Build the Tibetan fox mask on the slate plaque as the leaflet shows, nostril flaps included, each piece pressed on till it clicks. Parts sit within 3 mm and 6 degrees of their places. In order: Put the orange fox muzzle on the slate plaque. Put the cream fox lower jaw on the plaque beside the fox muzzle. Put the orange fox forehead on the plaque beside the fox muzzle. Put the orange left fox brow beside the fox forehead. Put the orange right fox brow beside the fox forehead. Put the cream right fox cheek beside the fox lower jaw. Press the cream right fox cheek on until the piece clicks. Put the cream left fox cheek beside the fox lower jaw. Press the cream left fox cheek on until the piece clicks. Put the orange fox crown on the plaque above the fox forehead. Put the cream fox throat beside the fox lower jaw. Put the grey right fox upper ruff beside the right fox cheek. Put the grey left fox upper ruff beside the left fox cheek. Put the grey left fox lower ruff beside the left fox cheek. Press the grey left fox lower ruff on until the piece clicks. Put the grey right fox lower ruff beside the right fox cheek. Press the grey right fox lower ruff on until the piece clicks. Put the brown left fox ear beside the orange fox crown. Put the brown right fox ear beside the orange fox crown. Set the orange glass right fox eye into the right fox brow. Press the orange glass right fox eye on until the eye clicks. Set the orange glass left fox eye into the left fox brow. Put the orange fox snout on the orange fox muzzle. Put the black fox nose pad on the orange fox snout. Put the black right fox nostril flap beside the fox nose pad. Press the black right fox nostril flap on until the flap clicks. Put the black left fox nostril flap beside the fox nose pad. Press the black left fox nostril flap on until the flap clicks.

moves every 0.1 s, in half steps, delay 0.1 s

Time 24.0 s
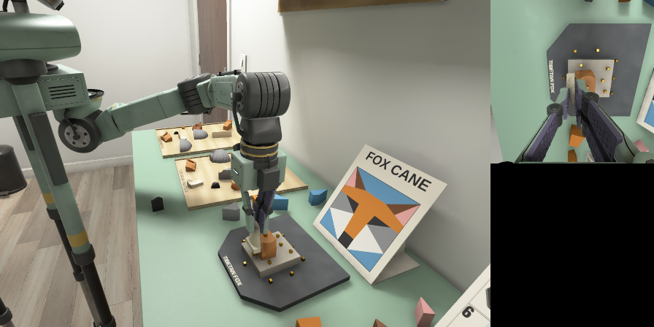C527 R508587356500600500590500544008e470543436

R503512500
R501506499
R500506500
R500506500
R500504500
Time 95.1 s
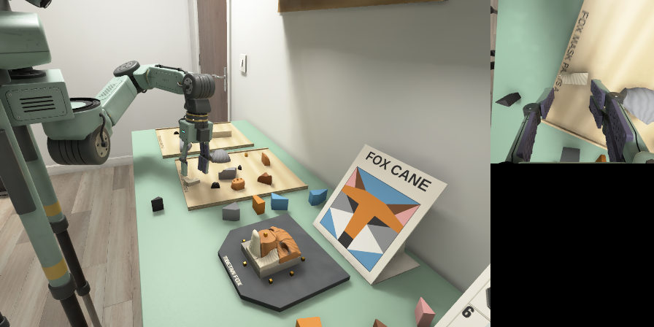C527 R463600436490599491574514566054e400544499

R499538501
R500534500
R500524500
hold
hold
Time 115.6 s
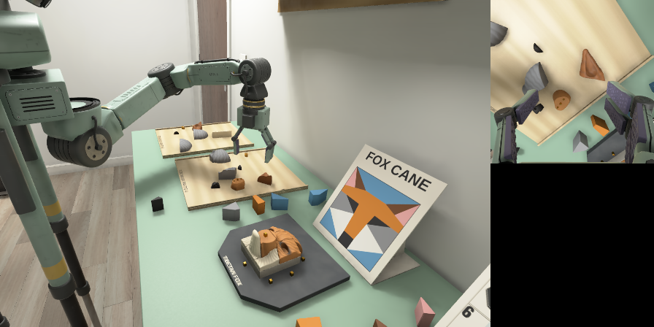C527 R507590446501600500592499462096e430544492

R464502606500480500500e432508525
R465502607500480500500e433508521
R465502604500480500500e438508517
R465502607501480501500e443510514
R464502606501480501500e448506510
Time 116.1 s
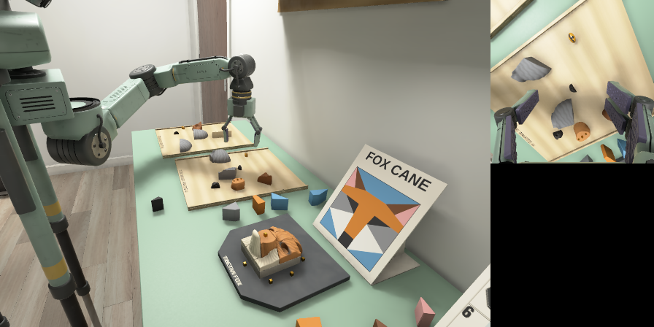C527 R497590474501600500598499480096e412547499

R464502606501480501500e453504507
R464502606500480500500e458506505
R464502606500480500500e462506504
R465502604501480501500e469506503
R465502604503480500500e477506503
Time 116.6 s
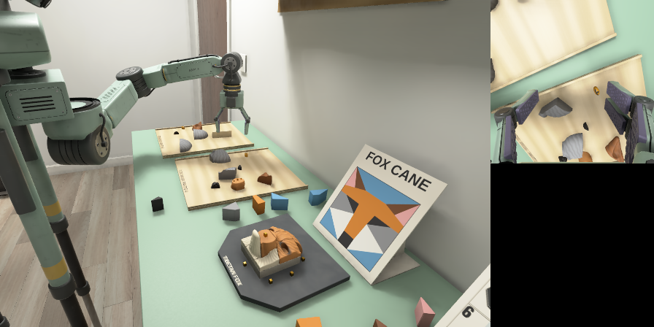C527 R488591502500600499600500498096e399549501

R465502604503480500500e482504501
R464502606500480500500e486502500
R465504607500480500500e494502500
R468512599503482500500e501506501
R473526583503484500500e504514504
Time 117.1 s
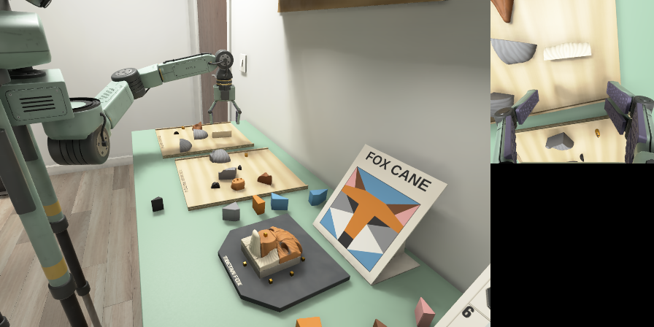C527 R478591531500600499599500517096e396550501

R478538563503488500500e499520504
R488544537
R497540514503498500500
R501524501500498500500
R501508499
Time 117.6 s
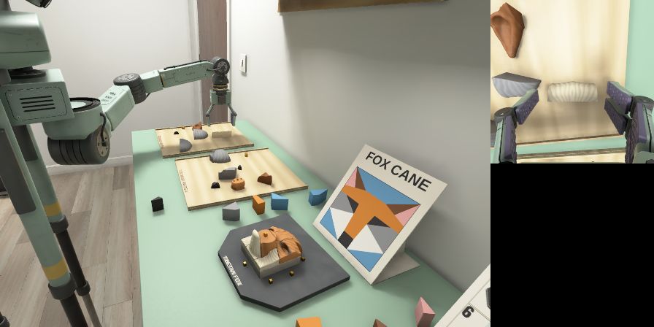C527 R474601545500600500597500526096e396555502

hold
hold
R500500500500500500495
hold
hold
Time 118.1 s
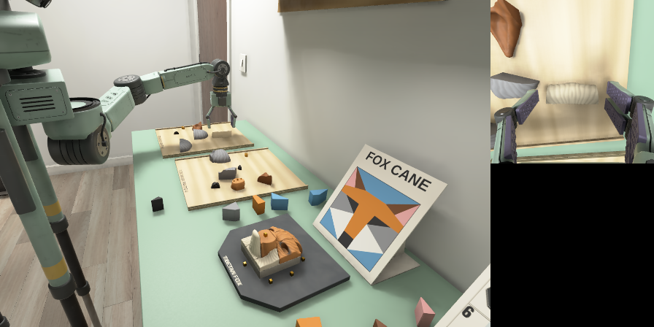C527 R474602545500600500596500526095e396556502

hold
R501504501
R501518501
R501534501501502501500
R501544501
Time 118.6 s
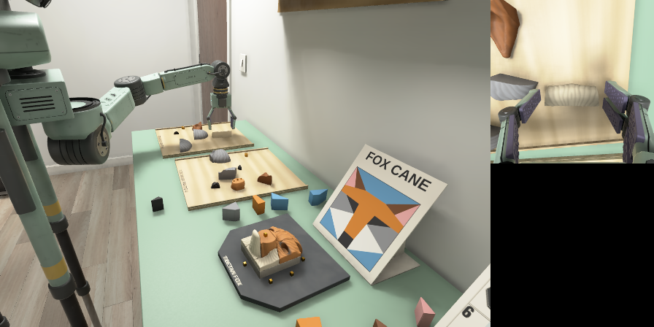C527 R474604545500600500597500526091e396557503

R500540500e497514503
R500526500
R500510500
hold
hold
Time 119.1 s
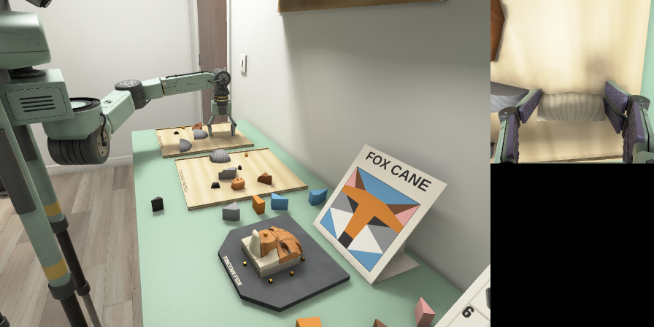C527 R474611545500600500597500525091e395560503

R500500500500500500487
hold
hold
hold
hold
hold
